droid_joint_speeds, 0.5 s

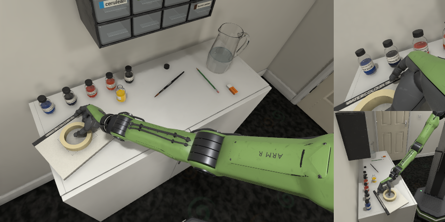R joints 26 18 41 -9 83, 675 -365 33, 71 35 -61, 44 -90 0, 46, tips 15 5 125, 16 88 125, 6 44 74, -10 40 66. Torso joints 805. Camera 348 -67 708, 3 -55 -83, -97 -22 11

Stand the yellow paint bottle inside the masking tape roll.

[-0.38, 0.26, 0.85, -0.50, 0.38, 0.53, 0.000, 0.000, 0.000, 0.000, 0.000, 0.000, 0.000, 0.000, 0.000, 0.000, 0.000, 0.000, 0.000]
